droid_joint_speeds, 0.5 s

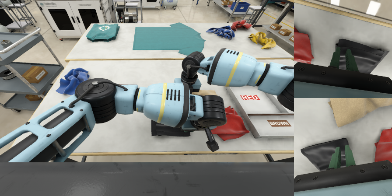R joints 105 32 -98 84 -87 84 52, 519 -182 883, -16 0 -99, -1 -100 0, 13. L joints 97 -16 -95 82 67 -86 100, 362 -184 880, 16 -4 -99, 0 100 -4, 16. Torso joints 452. Base. Head 0 52. Camera 162 0 1359, 62 0 -79, 0 -100 0

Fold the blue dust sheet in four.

[0.14, 0.11, 0.03, 0.19, 0.05, -0.04, 0.54, 0.85, 0.16, 0.38, 0.13, 0.54, 0.10, -0.08, -0.23, 0.76, 0.000, 0.000, 0.000, 0.000, 0.00, 0.00]
